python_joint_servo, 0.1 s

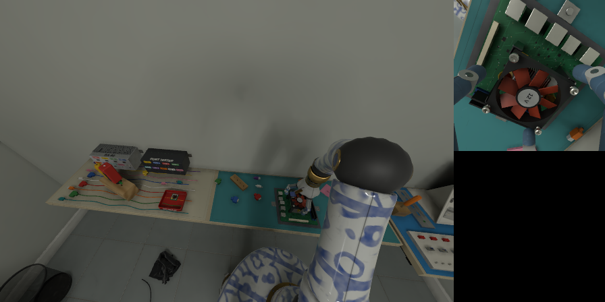R joints -14 31 -15 113 13 38 -28, 481 13 70, -1 0 -100, 95 32 -1, 112, tips 0 -64 146, 56 32 147, -56 31 147. Torso joints 579. Base. Head 25 45. Camera 14 186 754, 64 30 -71, 42 -91 0
arm.servo_j([-0.244, 0.544, -0.260, 1.976, 0.221, 0.656, -0.485])
arm.gripper.move(0.112)
arm.move_thumb(0.000, -0.064, 0.146)
arm.move_index(0.056, 0.032, 0.147)
arm.move_middle(-0.056, 0.031, 0.147)
torso.move(0.579)
base.move(0.000, 0.000, 0.000)
head.move(0.438, 0.787)

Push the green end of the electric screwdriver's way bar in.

arm.move_index(0.055, 0.032, 0.146)
arm.move_middle(-0.057, 0.032, 0.147)
